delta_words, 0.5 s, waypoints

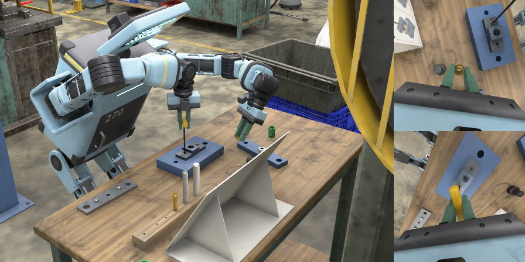R -51 776 1548, 0 100 0, 99 0 15, 15. L 150 820 1547, -43 88 -20, -43 0 90, 22. Base. Camera 940, 0 46 89, 100 1 0

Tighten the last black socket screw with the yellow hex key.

R up 7 near 1 ccw 4 close 15 L right 0 close 22 B500500500
